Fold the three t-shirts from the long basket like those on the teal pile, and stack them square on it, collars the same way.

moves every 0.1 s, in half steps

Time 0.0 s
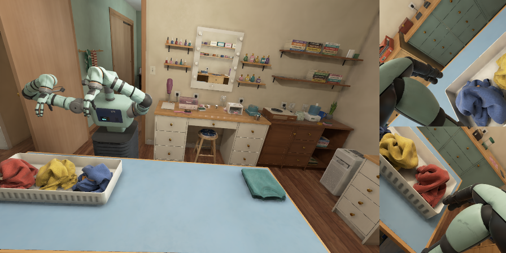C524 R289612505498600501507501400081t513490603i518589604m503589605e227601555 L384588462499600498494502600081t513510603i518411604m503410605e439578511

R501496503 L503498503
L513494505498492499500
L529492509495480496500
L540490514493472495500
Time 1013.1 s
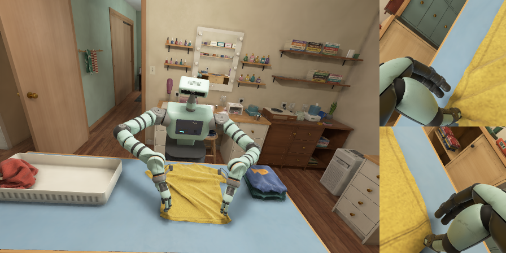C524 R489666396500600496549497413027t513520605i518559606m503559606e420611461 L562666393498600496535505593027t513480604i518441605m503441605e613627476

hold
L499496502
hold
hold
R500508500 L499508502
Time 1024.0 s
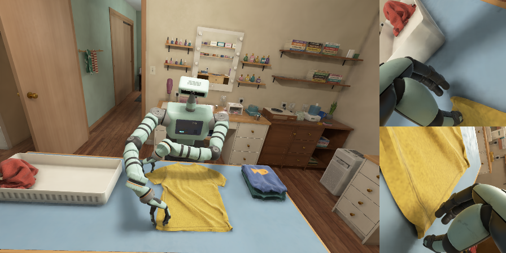C524 R483671376506590457599501515028t512519605i518560606m503560606e437626457 L456671451498600500599502514035t512484604i518437605m503437605e550636469

R502516505 L500520504
R500516504 L503518503
R500516504 L503516503
R501508503 L501508503
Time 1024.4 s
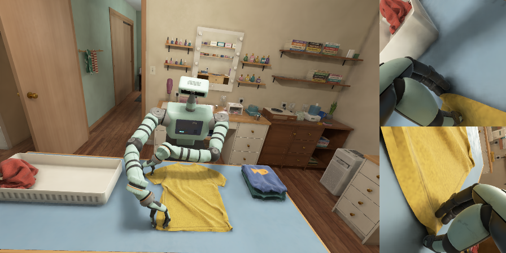C524 R483675376506590457599501515028t512519605i518559605m503560606e437628457 L456676451498600500599502514035t512484604i518437605m503437605e550638470

hold
Lt501501501
R499504502t500502500i501499500m500498500 Lt501498501i500503500m500503500
Rt501506499i500497500m500498499 Lm500501500
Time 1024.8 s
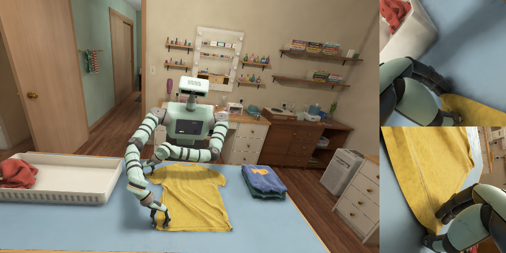C524 R483675376506590457599500515027t513520605i517559605m503559606e438628457 L456676451499600500599501514033t512484604i518439605m503438605e550638470

R499504502t500502499i500499500 Lt502491499i500506499m500503499
Rt500506499i500497500m500498500 Lt502483496i499510497m500505498
Rt501510497i501494498m500496499 Lt501498500i500501500m500501500
Rt501516495i500490497m500494498 Lt501495499i500503500m500502500
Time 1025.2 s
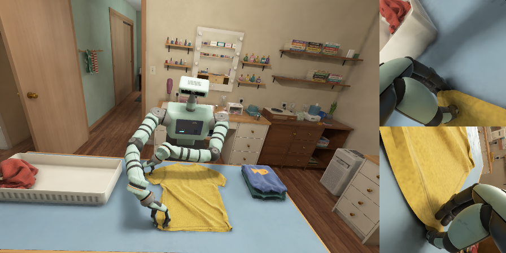C524 R483676376506590457599500515014t513528603i517555604m503555605e438628457 L456676451498600500599502514019t513475603i517445604m503441604e550638470

Rt501515495i500489497m500494498 Lt501491498i500506499m500504500
Lt502487496i500510497m500506498
Lt501487497i500509498m500506499
Rt501505499i500494499m500498500 Li500506499
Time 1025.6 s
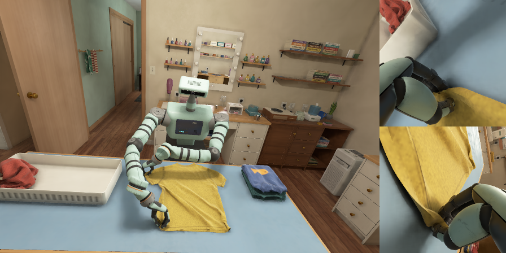C524 R483676376506590457599500515001t513537600i517550603m503551603e438628457 L456677451498600500599502514003t514465601i518453603m503447603e550639470

Rt501506499m500498500 Lt501494499i500505499m500504500
Rt501506498i500493499m500497500 Lt501493498i499506498m500504500
Rt501507498i500492498m500496500 Li499507498
Rt501508497m500496499 Lt501492497i499508497m500504499
Rt501509497i500491497 Lt501491497i500509497m500504499
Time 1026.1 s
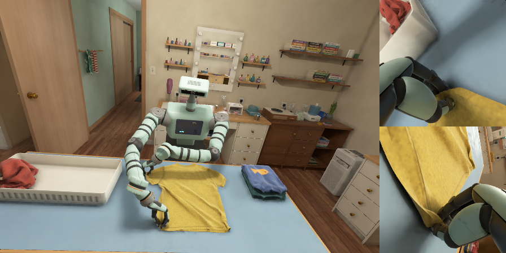C524 R483676376506590457599501515000t513537601i517549604m503548604e438628457 L456676451498600500599502514000t513465601i517453604m503451604e550639470

Rm500496499 L502500501
Rt501510496
Ri500490497 Lt501490497i499510497m501504499
Lt501490496
Lt501489496
Ri500490496m501496498 Li499511496m500504499
Rt501511495
Lt501488495
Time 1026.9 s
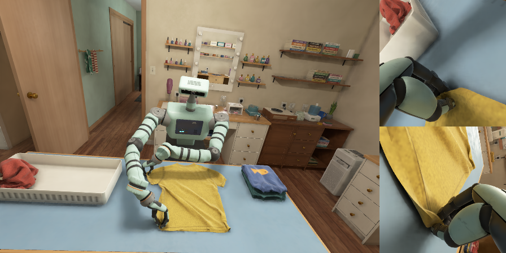C524 R483675376506590457599501515000t513537602i517549604m504547604e438628457 L456676451498600500599502514000t513465602i517453605m504453604e550639470

Li500512495
R502496501499500502500 L509488499500500500500m500504498e507506499
R507484503496502505500e497486497 L523462501500500504500
R514474503495504507500 L535444505500500506500
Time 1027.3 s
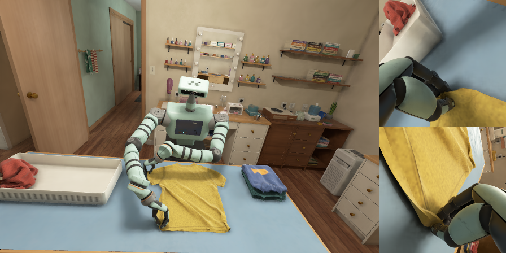C524 R484674375503589455599503514000t513537602i517549604m504547604e437627457 L459671451496600500599504514000t513465602i518454605m503455604e553639469

R519470507495504507500 L544440509499500508500t502488495
R520476508495502507500 L548444509499500508500
R521478506495502507500 L552450506500500506500
R517484505498502506500 L540464503500500504500
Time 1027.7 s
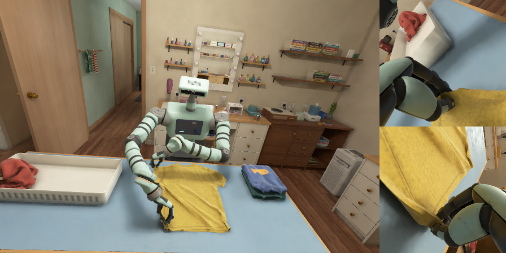C524 R488669376498588452599509511000t513537602i517549604m504547604e436624456 L469660452490599499598510514000t513464602i518453605m503455604e564636466

L518482503
L506494502
R500496504
hold
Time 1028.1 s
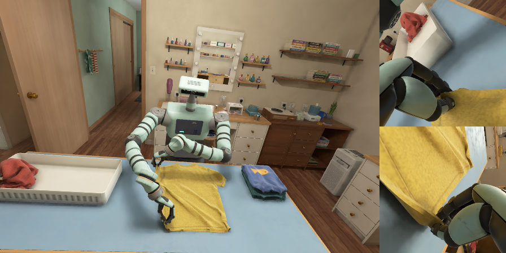C524 R488669376497588452599509511000t513537602i517549604m504547604e436623456 L470659452490599500598510514000t513464602i518453605m503455604e567635466

hold
hold
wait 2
L501496503e508476490
Le517442479
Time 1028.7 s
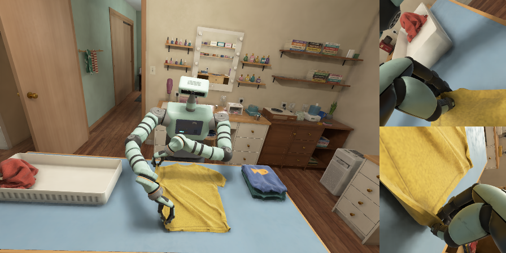C524 R488669376497588452599509511000t513537602i517549604m504547604e436623456 L470659452490599500598510514000t513464602i518453605m503455604e567633465

Le517422479
Le511418483
Le506422490
Le502452494
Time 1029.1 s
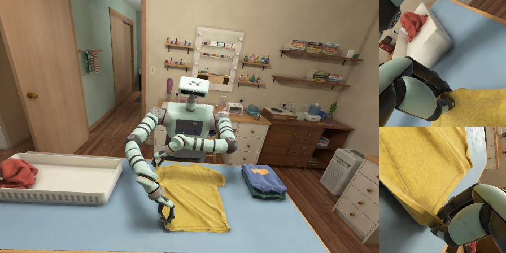C524 R488669376497588452599509511000t513537602i517549604m504547604e436623456 L470659452490599499598510514000t513464602i518453605m503455604e570615461

hold
hold
hold
hold
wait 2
